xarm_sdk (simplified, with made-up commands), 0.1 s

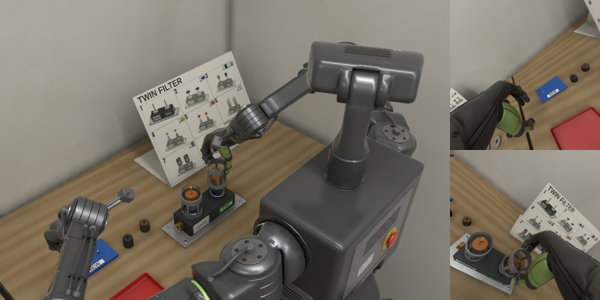R 461 -135 986, 0 0 -100, 100 -4 0, 50, tips 15 13 124, 24 78 126, 6 77 125, -10 43 56, -22 42 51. L 443 316 1023, 0 0 -100, -100 1 0, 35, tips 15 -22 124, 24 -72 125, 7 -72 126, -10 -40 66, -21 -39 60. Base. Camera -261 610 1862, 53 -57 -62, -73 -69 1
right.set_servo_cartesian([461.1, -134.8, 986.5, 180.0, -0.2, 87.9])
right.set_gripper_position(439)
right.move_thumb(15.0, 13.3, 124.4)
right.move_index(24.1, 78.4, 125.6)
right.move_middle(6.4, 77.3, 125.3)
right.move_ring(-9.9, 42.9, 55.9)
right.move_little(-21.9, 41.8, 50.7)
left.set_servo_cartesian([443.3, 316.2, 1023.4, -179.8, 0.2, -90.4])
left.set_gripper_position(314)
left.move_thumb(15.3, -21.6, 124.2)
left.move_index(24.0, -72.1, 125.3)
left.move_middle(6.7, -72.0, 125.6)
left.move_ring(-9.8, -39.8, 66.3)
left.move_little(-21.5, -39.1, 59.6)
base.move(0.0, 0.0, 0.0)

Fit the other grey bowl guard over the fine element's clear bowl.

right.set_servo_cartesian([461.2, -134.7, 975.2, 180.0, -0.2, 82.1])
right.set_gripper_position(304)
right.move_thumb(15.5, 30.3, 122.4)
right.move_index(23.1, 70.4, 124.6)
right.move_middle(6.4, 69.4, 123.4)
right.move_ring(-10.0, 42.8, 55.8)
right.move_little(-21.5, 41.8, 50.6)
left.set_servo_cartesian([443.3, 316.0, 1023.6, -179.8, 0.2, -90.5])
left.set_gripper_position(316)
left.move_thumb(15.5, -21.2, 124.2)
left.move_index(23.9, -72.3, 124.9)
left.move_ring(-9.8, -39.8, 66.5)
left.move_little(-21.0, -39.3, 58.9)
base.move(0.0, -0.1, 0.0)
